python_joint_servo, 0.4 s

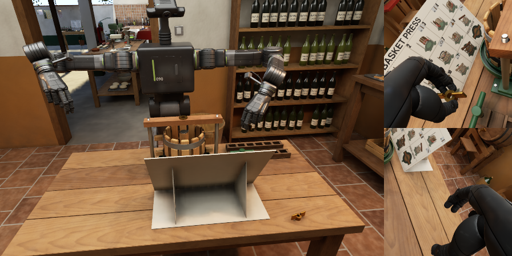R joints 114 87 -94 106 109 -72 -20, 406 -393 346, 0 -1 -100, 77 64 0, 66, tips 15 6 124, 23 87 126, 6 87 125, -10 40 66, -22 39 59. L joints 106 77 -107 102 116 -54 -24, 436 326 241, -12 -12 -99, -73 69 0, 12, tips 15 -34 124, 24 -61 125, 5 -62 125, -10 -42 56, -22 -42 51. Torso joints 300. Base. Camera 1272 27 664, -89 7 -45, 9 100 -2
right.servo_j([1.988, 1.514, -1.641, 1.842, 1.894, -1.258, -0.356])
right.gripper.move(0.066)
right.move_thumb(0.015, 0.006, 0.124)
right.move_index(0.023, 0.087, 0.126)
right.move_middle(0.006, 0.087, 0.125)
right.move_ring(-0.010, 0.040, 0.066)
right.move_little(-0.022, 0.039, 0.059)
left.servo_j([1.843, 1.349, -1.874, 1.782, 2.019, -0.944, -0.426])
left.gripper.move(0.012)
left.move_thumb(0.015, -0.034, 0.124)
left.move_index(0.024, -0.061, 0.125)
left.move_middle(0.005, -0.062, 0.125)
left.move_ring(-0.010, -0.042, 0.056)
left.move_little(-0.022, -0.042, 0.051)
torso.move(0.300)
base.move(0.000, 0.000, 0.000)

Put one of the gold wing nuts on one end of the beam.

right.servo_j([1.990, 1.514, -1.639, 1.842, 1.895, -1.260, -0.355])
right.move_index(0.024, 0.088, 0.125)
right.move_middle(0.007, 0.088, 0.125)
right.move_ring(-0.010, 0.041, 0.066)
right.move_little(-0.021, 0.039, 0.059)
left.servo_j([1.977, 1.257, -1.858, 2.061, 1.631, -0.897, 0.395])
left.gripper.move(0.000)
left.move_thumb(0.016, -0.052, 0.118)
left.move_index(0.022, -0.051, 0.122)
left.move_middle(0.005, -0.053, 0.121)
